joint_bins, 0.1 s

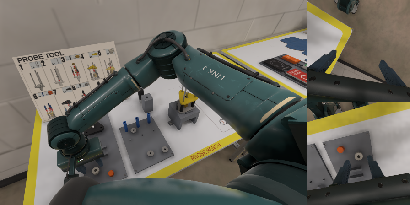R joints 91 -2 -115 93 89 -65 96, 356 73 863, 0 0 -100, 1 100 0, 44. L joints 88 96 -95 136 -94 85 -123, 278 360 967, 0 -1 -100, -29 96 -1, 110. Torso joints 427. Base. Head -26 46. Camera 102 -35 1356, 63 -30 -72, -43 -90 0

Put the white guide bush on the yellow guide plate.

127 128 127 127 127 129 128 101 128 128 128 128 128 128 128 255 128 128 128 128 128 128
